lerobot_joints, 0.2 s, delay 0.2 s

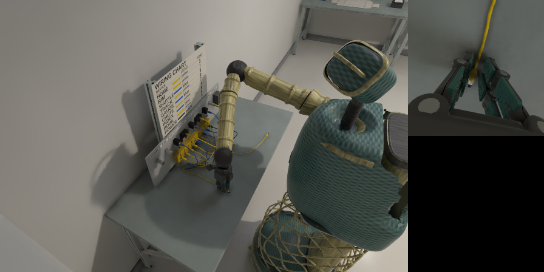R joints 101 11 70 121 -90 -69 -59, 472 148 29, 0 -1 -100, -22 -98 1, 20. Torso joints 600. Base. Camera 192 824 1109, 35 -63 -70, -90 -44 -5
{"j1.pos": 101.0, "j2.pos": 11.0, "j3.pos": 69.6, "j4.pos": 121.4, "j5.pos": -89.7, "j6.pos": -69.1, "j7.pos": -59.0, "grip.pos": 18, "t1.pos": 599.5, "forward.pos": 0.0, "left.pos": 0.0, "turn_left.pos": 0.0}

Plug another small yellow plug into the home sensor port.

{"j1.pos": 99.8, "j2.pos": 10.8, "j3.pos": 68.8, "j4.pos": 121.2, "j5.pos": -91.2, "j6.pos": -68.8, "j7.pos": -58.6, "grip.pos": 18, "t1.pos": 598.5, "forward.pos": 0.0, "left.pos": 0.0, "turn_left.pos": 0.0}
